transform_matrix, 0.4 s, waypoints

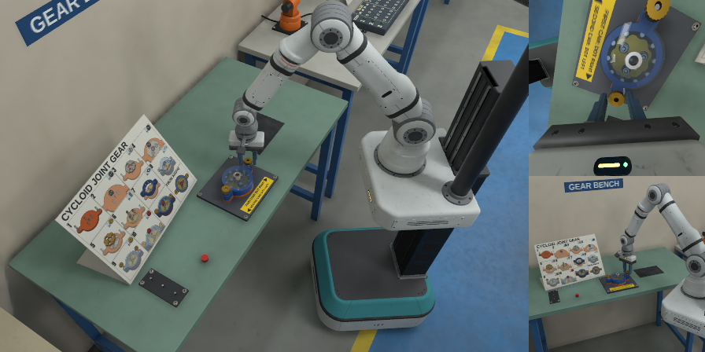R 548 -74 74, -1 0 -100, 99 -12 -1, 35. Base. Camera 542 897 1199, -3 -62 -78, -100 6 0
matrix: 0.119 0.993 -0.005 0.548 0.993 -0.119 0.004 -0.074 0.003 -0.005 -1.000 0.074; gripper: 0.035
base: 0.000 0.000 0.000

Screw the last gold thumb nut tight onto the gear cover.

matrix: -0.317 0.948 0.002 0.548 0.948 0.317 0.001 -0.073 0.000 0.002 -1.000 0.073; gripper: 0.001
